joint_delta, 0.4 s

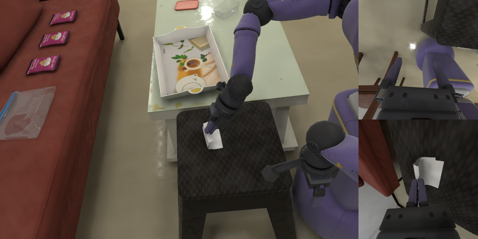R joints 108 19 -116 91 50 -55 -4, 521 -23 107, 53 7 -85, -84 -11 -53, 2. L joints 98 82 -85 139 82 -86 57, 313 226 174, 0 0 -100, 0 -100 0, 68. Torso joints 22. Camera 513 559 826, 10 -66 -74, -99 2 -16

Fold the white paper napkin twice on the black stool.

R435530473611230419686498
